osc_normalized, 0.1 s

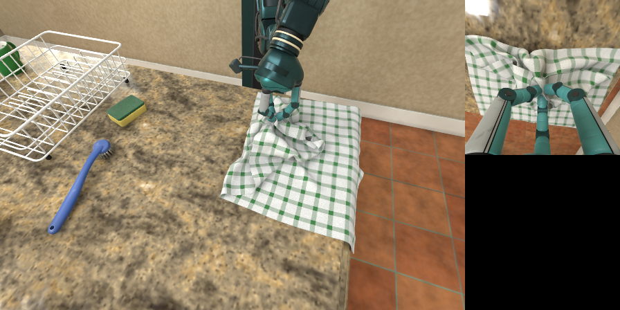R 549 178 91, 5 2 -100, -93 38 -3, 4, tips 0 -9 150, 10 6 152, -8 5 152. Camera 988 247 498, -57 -24 -79, -34 94 -4

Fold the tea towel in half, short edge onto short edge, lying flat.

[0.020, -0.077, -0.028, -0.002, 0.015, -0.049, 0.58, 0.000, 0.000, 0.000, 0.000, 0.000, 0.000, 0.000, 0.000, 0.000]
